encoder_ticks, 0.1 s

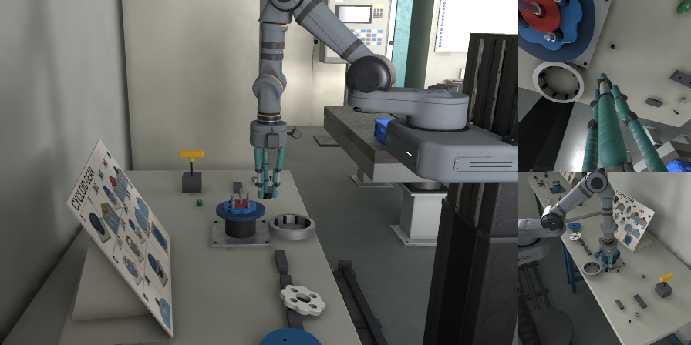R joints 22 5 41 136 1 4 -94, 441 -175 77, 0 0 -100, 91 -42 0, 29. Torso joints 831. Base. Camera 559 1097 532, -7 -95 -30, -100 7 2
2295,2102,2511,3595,2054,2089,976,29,831,0,0,2048

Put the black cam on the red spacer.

2266,2120,2465,3591,2030,2147,1083,24,831,0,0,2048
